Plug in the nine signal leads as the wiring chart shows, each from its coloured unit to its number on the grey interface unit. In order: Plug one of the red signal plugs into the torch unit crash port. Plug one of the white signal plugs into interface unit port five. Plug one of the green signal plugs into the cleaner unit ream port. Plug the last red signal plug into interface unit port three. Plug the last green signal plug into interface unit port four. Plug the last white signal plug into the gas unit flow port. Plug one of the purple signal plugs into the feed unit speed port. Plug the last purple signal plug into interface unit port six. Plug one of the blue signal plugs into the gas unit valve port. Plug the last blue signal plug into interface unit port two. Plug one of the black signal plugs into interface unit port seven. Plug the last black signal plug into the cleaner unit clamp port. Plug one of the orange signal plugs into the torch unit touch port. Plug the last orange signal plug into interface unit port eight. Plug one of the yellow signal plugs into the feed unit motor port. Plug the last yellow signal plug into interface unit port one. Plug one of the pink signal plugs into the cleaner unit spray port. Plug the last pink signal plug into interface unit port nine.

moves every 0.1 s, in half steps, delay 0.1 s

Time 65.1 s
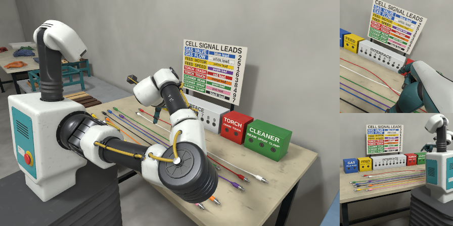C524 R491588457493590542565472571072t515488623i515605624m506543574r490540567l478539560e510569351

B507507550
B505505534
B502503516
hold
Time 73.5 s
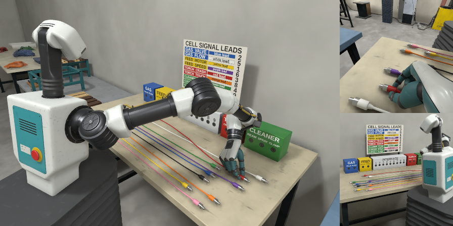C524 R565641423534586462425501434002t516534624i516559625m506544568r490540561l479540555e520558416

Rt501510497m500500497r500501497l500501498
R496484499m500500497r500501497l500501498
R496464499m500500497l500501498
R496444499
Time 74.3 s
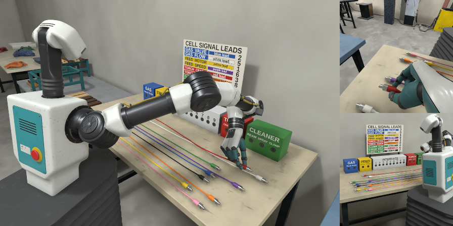C524 R566626423537587466431501427003t516534625i516559625m506545563r490542556l478542551e518550409

R507482505504440506500
R506492513504430506500
R505494521504426506500
R499490532503424503500
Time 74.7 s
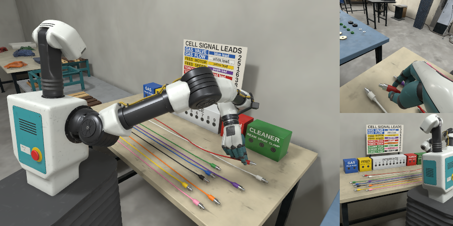C524 R568624426543589488471501404003t517534625i516559625m506545563r490543556l478542551e516546400

R496486541503424499500t501512496i501489496
R491482548501426496500t501511497i501491497
R489478553500428494500
R486476557499430491500
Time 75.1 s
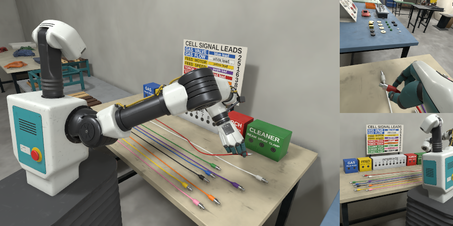C524 R567622437544589513524502403003t517534625i516560625m506545563r490543556l478542551e514544391

R482474555500438489500
R485478541501454492500
R491486520i501490497
R496494505501494498500
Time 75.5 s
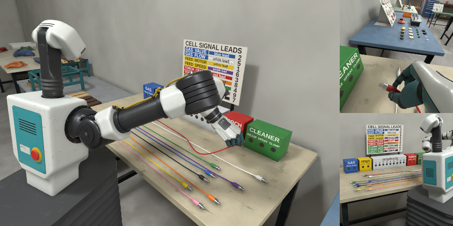C524 R565618446542586527554500416003t517534625i516560625m506545563r490543556l478542551e513544386

hold
hold
B500500501
B502503511
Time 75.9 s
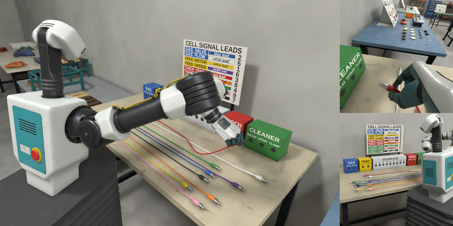C524 R565618446543586527555499416003t517535625i516560626m506545562r490543556l478542551e513544386

B505509528
B508514544
B509516552
B508514548
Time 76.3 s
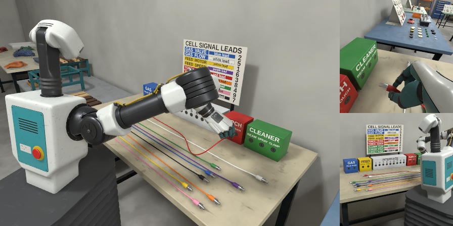C524 R557618469539586532563499423003t517535625i516560626m506545562r490543556l478542551e512544404

B506510534
B503505515
hold
hold
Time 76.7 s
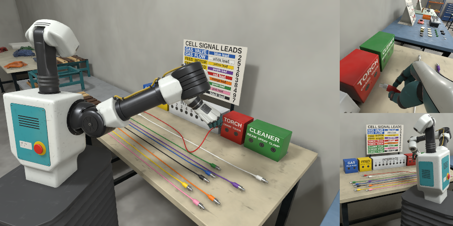C524 R552618482537586534568500427003t517535625i516560626m506545562r490543556l478542551e511545412

hold
hold
hold
hold
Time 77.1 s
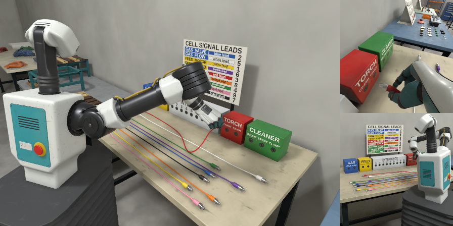C524 R551618482537586534568499427003t517535625i516560626m506545562r490543556l478542551e511544413

hold
R498500499
R503516503
R509534510
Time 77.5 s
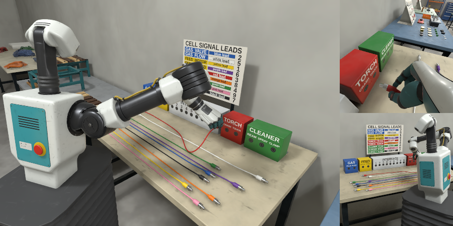C524 R552619482537586534568500427003t517535625i516560626m506545562r490543556l478542551e511544414

R516546514500500500500
R517548517t501511496i502489496
R518538519502500501500t501513495i502487495
R517524519t501515495i502485495
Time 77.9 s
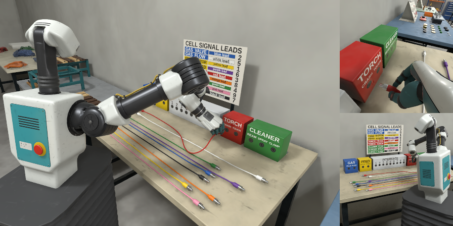C524 R556630485537586534568500427003t517534624i516559625m506545562r490543556l478542551e511543425

R510510512t502518494i503483494
Rt501516495i502486495
Rt501510497i502491497
hold
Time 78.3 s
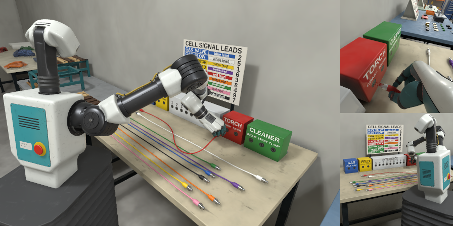C524 R558631487537586535568500427003t517535624i516559625m506545562r490543556l478542551e510543428

hold
Ri501490497
R499494502
R502492507499498502500
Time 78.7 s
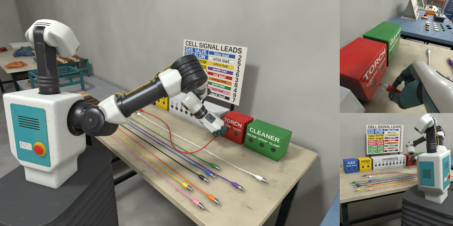C524 R558631487537586535568500427003t517535624i516560626m506545562r490543556l478542551e510543428

R505492510
R505494508
R504494506
R503494503
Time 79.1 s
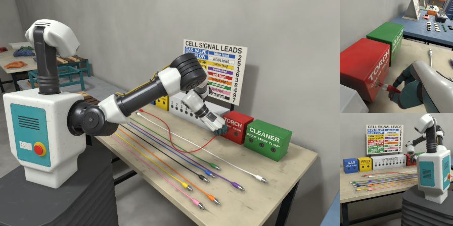C524 R559631489536587535569501427003t517535624i516560626m506545562r490543556l478542551e509542430

R501496503
R499496502
R499496502
R502494501
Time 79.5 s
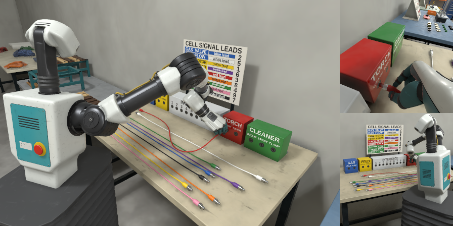C524 R560631490536587535569501427003t517535624i516560626m506545562r490543556l478542551e509542431

R502496501
hold
hold
hold
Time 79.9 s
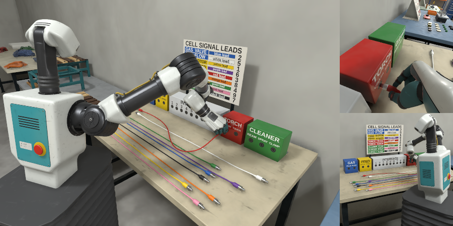C524 R560631490536587535569501427003t517535624i516560626m506545562r490543556l478542551e509542432

hold
R497494501
R499496502
R499496502
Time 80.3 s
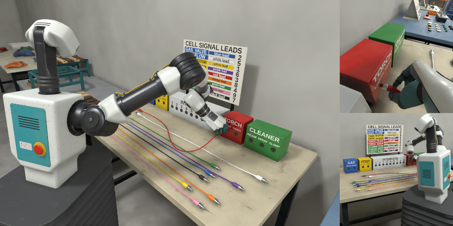C524 R560630491536587535569501427003t517535624i516560626m506545562r490543556l478542551e509542432

R500496500
Ri502488496
Rt501513496i502486495
Rt502515495i503484494
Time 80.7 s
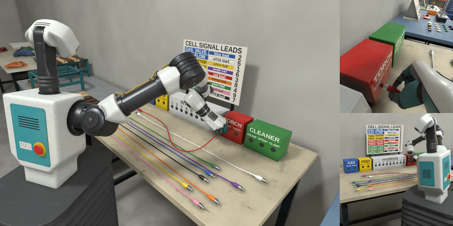C524 R561630491536587535569501427003t516535624i516560625m506545562r490543556l478542551e509542432

R497496503500504500500t503525490i505475489m500500501r499500501
R495494509498512499500t505537480i508464479l501500501
R495494509498512499500t506542475i509459474l501500500
R501496504501504498500t506541476
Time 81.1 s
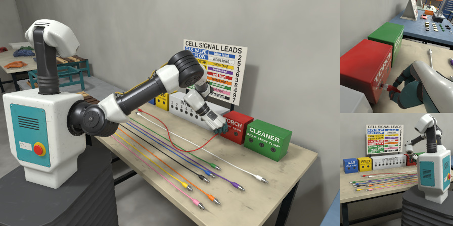C524 R560630492538587532564500423000t517537624i516559625m506545563r489543557l478542552e507540437

R507500498503496499500r500500499
R510500497502494501500t505539477
R507498498500498500500m500500499
R501498504500508500500
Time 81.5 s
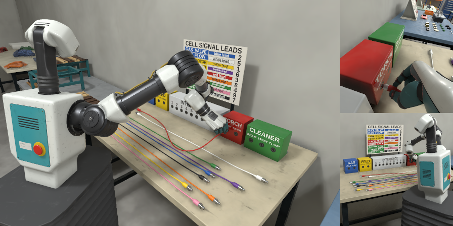C524 R562631491537587533566501425000t515538623i516560625m506545563r490543556l478542551e508541435

R497498509500516500500i509458473
R495496513500518500500
R498492510
R505492504501500498500
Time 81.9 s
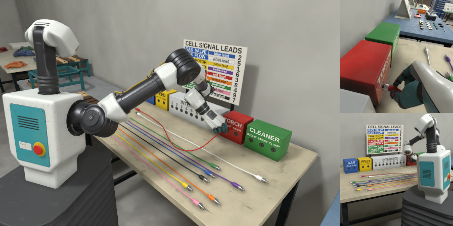C524 R561630493540587529558500419000t515539623i515561626m507545562r490543556l478542551e506541442

R508494501503494499500t508536479i510456472
hold
R503496503
hold
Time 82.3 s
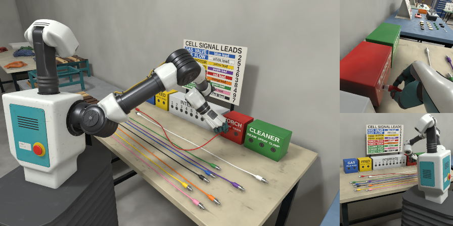C524 R562630492540587530560501420000t514539623i515561625m507545562r490543556l478542551e506541440

hold
hold
R506496502500494500500
R508496501500490500500
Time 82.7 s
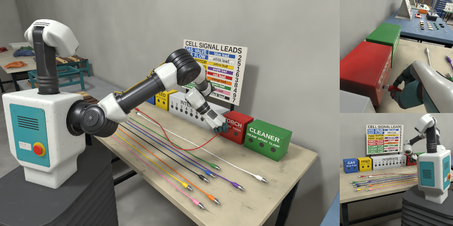C524 R562630492539587530561500421000t514539623i515561625m507545562r490543556l478542551e506541440

R507496505501496498500
R503498510501506498500
R499500515501512498500
R498500516501510498500
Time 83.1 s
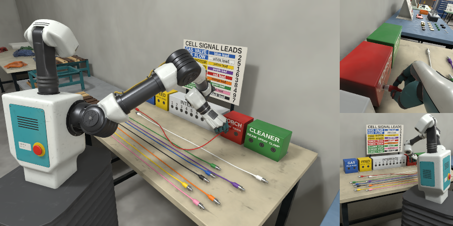C524 R562630493540587529559500419000t514539623i515561625m507545562r490543556l478542551e506541442

R503502510501502498500t510536479
R508500503502492501500
R510498497502488501500
R510498497503488499500
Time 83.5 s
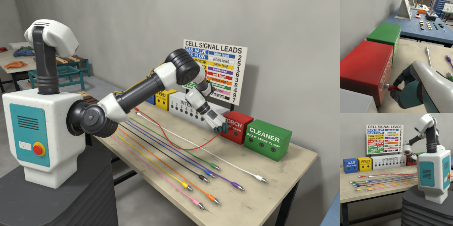C524 R562631493539587530561500421000t515540623i515562625m507545562r490543556l478542551e506541441

R504498501501496498500
R500496506500506500500
R499496508
hold
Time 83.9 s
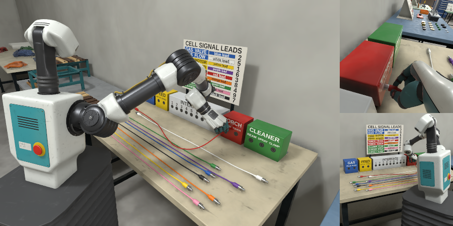C524 R562630493539587530560500420000t515540623i515562625m507545562r490543556l478542551e506541441

Rt510535480i511455472
hold
hold
hold
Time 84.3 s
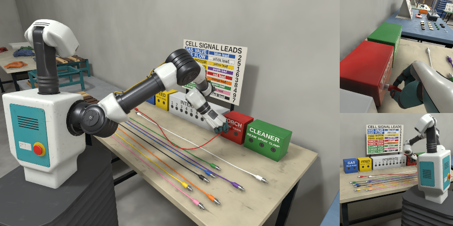C524 R562630493539587530560500420000t515540623i515562625m507545562r490543556l478542551e506541441

hold
hold
R497498501t505521491i505472488
R494498498500500500500t500502499i500497499
Rt500498500i500502500
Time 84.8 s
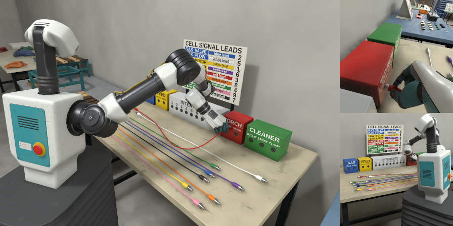C524 R562630493539587530560500420000t516539623i516562626m507545562r490543556l478542551e506541441

R494494498t500497500i499504500
R491478497t500490500i500506499m500500502r500499502l500499501
R486458491t500489501i500505499m500500504r500497503l501498503
R477442481500494500500t500492501i500503500m500498508r500498506l501498505
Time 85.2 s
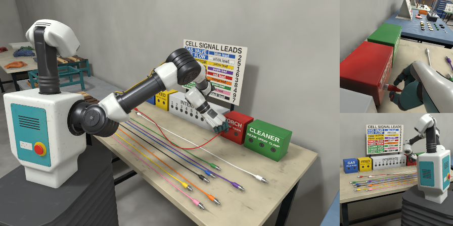C524 R561627493539587530560500420011t515531623i515568625m507545564r490542558l478541552e506539439

R473438469500492500500i500499500m500498508r500500504l500499503
R484444450502502501500i500497500m500500507r500500503
R504458436501520503500m500500502r500500502l500500502
R532480429499542504500m500500502r500500502
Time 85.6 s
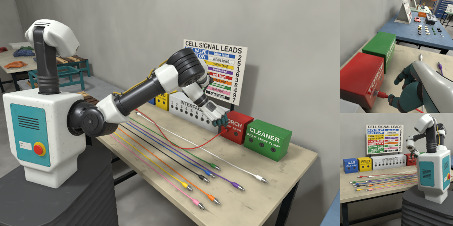C524 R558616483539587530559502419014t515527624i515567625m507543572r490541562l478540556e508539422

R553496424497560503500m500500502r500500502
R557504419497570503500r500500502l500500502
R549504418499570504500r500500502
R542504413497570501500
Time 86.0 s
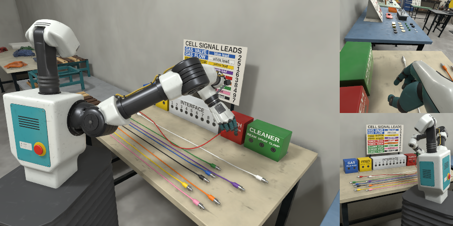C524 R569617467545589510518502402013t515527624i515567625m507543574r490541565l478539558e512545422

R536504413497570501500r500499501l501500501
R529506415496570499500
R522506415497572497500
R516508414495570496500
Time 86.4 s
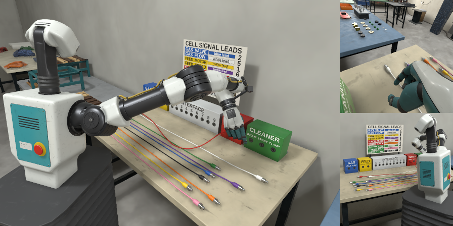C524 R576619448544589485468500405013t515527624i515567625m507543574r490540566l479539559e514552424

R511508417497568497500
R505510427498560495500
R503510439498552493500
R498504463498530495500
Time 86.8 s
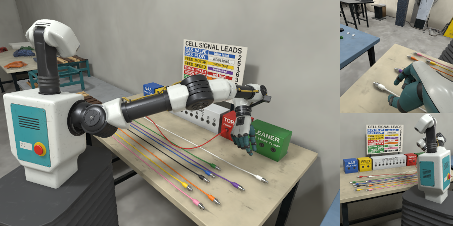C524 R578622433536587466431500427013t515527624i515567625m507543574r490540566l479539559e517559425

hold
R494494498500502500500
R496496501500500500500
R496496499
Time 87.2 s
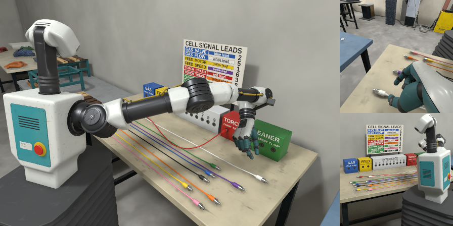C524 R578622431534587464427500431013t515527624i515567625m507543574r490540566l479539559e517560426

hold
R499504491
R505522481500502500500
R512538468
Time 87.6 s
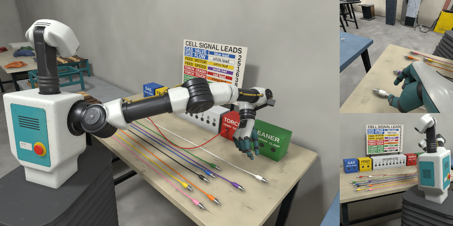C524 R578624430534587463427500431013t515527624i515567625m507543574r490540566l479539559e518562426

R517550459500502500500
R516552463500502500500
R507546475
R500536489
